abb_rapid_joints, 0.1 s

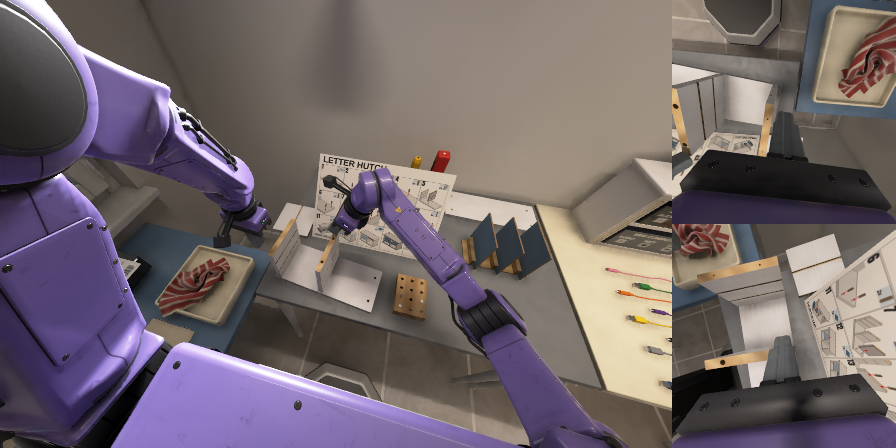R joints 53 3 128 88 21 110 -54, 491 118 188, 6 46 -89, 99 -13 0, 0. L joints 163 -8 -12 130 30 -42 -20, 387 295 208, 1 0 -100, 11 99 0, 0. Torso joints 787. Base. Head 14 52. Camera 123 19 696, 60 15 -79, 24 -97 0
T_ROB_R: MoveAbsJ [53.0,3.3,127.6,88.5,20.9,110.0,-53.9], vmax, fine, tool0;
T_ROB_R: g_MoveTo 0.0;
T_ROB_L: MoveAbsJ [163.2,-8.3,-11.7,130.2,29.8,-41.5,-20.0], vmax, fine, tool0;
T_ROB_L: g_MoveTo 0.0;
Set_torso [787.4];
Set_base [0.0,0.0,0.0];
Set_head [14.1,52.0];

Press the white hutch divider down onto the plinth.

T_ROB_R: MoveAbsJ [53.0,3.4,127.6,88.6,20.9,110.0,-53.9], vmax, fine, tool0;
T_ROB_R: g_MoveTo 0.3;
T_ROB_L: MoveAbsJ [164.0,-9.9,-8.7,131.0,30.9,-41.2,-18.0], vmax, fine, tool0;
Set_base [-0.1,0.0,0.0];
